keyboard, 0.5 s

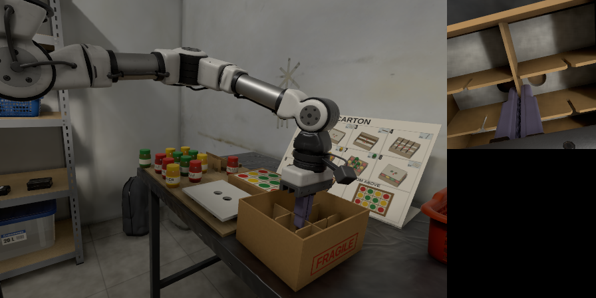R 180 245 433, 0 100 0, -83 0 -55, 2. Base. Camera 302, 1 22 98, 100 -6 0

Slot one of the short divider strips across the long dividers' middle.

> z16
